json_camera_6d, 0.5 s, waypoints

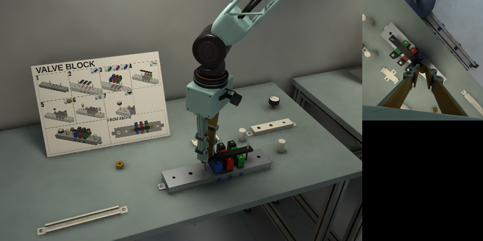R 73 91 1108, -1 81 58, -53 48 -69, 23. Camera 823, 1 -81 -58
{"arm": {"position": [0.073, 0.091, 1.108], "rotation": [0.845, 0.319, -0.429, -0.535, 0.484, -0.693], "gripper": 0.023}}

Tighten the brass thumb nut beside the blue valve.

{"arm": {"position": [0.074, 0.090, 1.107], "rotation": [0.187, 0.575, -0.797, -0.982, 0.099, -0.159], "gripper": 0.000}}
